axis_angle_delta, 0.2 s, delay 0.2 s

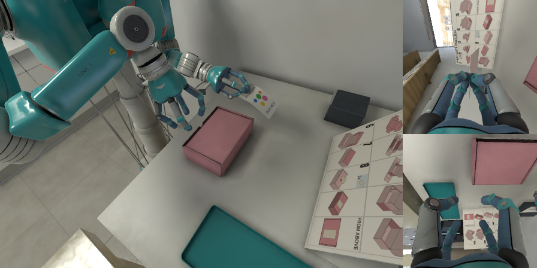R 466 -125 278, 34 7 -94, 63 72 28, 58, tips 0 -36 123, 35 0 123, 0 35 123, -35 0 123. L 513 93 229, 98 4 -18, -10 -72 -69, 0, tips 0 5 122, 6 0 123, 0 -6 123, -6 0 123. Base. Camera 719 -349 605, -45 47 -76, 80 59 -11

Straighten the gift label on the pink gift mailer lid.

right position: 2.9 4.0 -2.6; rotation: -0.33 0.94 0.00 4.5; gripper: 5.9; thumb: 0.0 0.0 0.0; index: 0.1 0.0 0.0; middle: 0.0 0.1 0.0; ring: -0.1 0.0 0.0
left position: -4.6 -4.3 -3.2; rotation: -0.06 0.98 0.21 2.9; thumb: -0.1 -2.1 -1.6; index: -2.5 -0.6 -1.9; middle: -0.2 1.9 -1.2; ring: 2.6 0.0 -2.0
